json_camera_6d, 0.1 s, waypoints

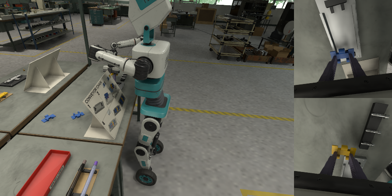R -332 -246 1540, -8 97 23, 99 9 -5, 42. L -308 -102 1335, -10 95 31, 98 15 -13, 41. Base. Camera 736, 5 -84 -55
{"right": {"position": [-0.332, -0.246, 1.540], "rotation": [0.071, -0.221, 0.973, 0.995, 0.090, -0.053], "gripper": 0.042}, "left": {"position": [-0.308, -0.102, 1.335], "rotation": [0.167, -0.290, 0.942, 0.981, 0.148, -0.128], "gripper": 0.041}, "base": [0.000, 0.000, 0.000]}

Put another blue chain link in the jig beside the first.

{"right": {"position": [-0.333, -0.245, 1.540], "rotation": [0.072, -0.223, 0.972, 0.994, 0.092, -0.052], "gripper": 0.030}, "left": {"position": [-0.288, -0.093, 1.345], "rotation": [0.081, -0.305, 0.949, 0.994, 0.093, -0.055], "gripper": 0.030}, "base": [0.001, 0.000, 0.000]}
